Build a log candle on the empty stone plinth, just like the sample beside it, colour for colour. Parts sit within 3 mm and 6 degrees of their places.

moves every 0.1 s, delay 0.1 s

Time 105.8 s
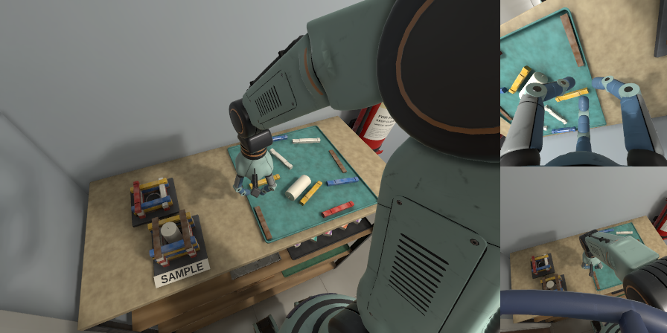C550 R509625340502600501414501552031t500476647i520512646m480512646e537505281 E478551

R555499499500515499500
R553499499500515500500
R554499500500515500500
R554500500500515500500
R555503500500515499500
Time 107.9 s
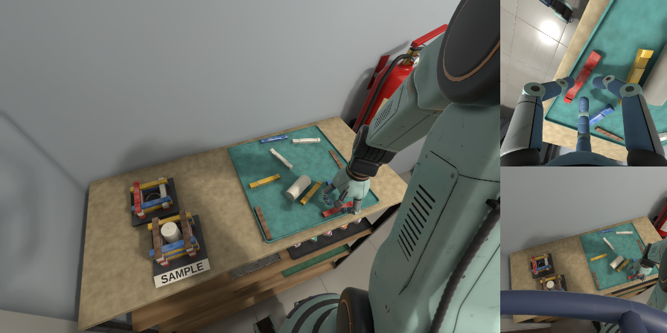C550 R568645340500600500462500593034t500475646i521513646m478513646e552510295 E478551

R500507500
R500505500
R499502501
R499501503
R499503504
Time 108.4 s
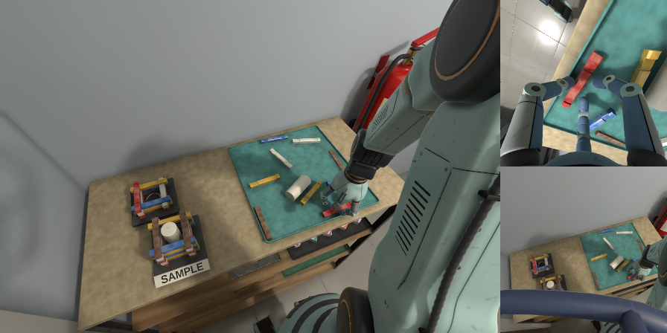C550 R568647340500600500462500593034t500475647i522513646m478513646e552511297 E478551

R499505504
R498504504
R498502503
R499501502
hold
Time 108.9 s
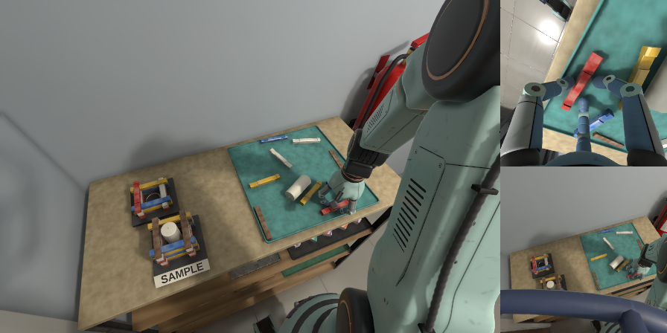C550 R567649342500600500462500593034t500475647i522513646m478513646e552512300 E478551

hold
hold
Rt500505500i497498500m504497500
hold
Rt500506500i496498500
Rt500506500i496498500m504498500
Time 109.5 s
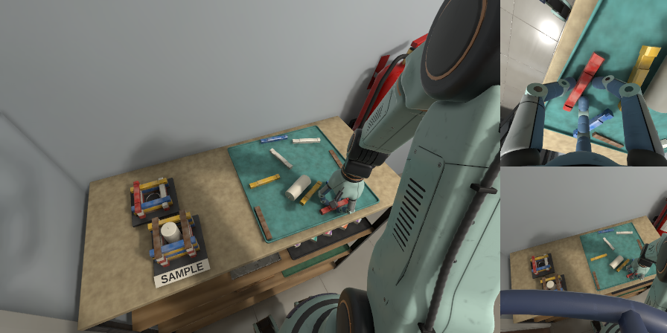C550 R567649342500600500462500593028t500479647i519511646m481511647e552512300 E478551

Rt500503500i496498500m504498500
Rt500500499i496497500m499500500
Ri496497500m499500500
R500497500i496496500
R500492500t500505499i498498499m504497499
